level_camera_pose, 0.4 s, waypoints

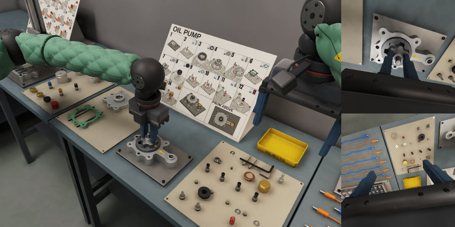R 222 308 353, 0 100 0, -77 0 64, 110. L -49 535 583, 0 100 1, 79 0 -61, 24. Base. Camera 1388, 2 61 79, 100 -3 0
R556577338500600500423500564110 L488634396500600501579500439024 B500500500

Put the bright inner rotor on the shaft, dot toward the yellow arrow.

L488636396500600501579500439017
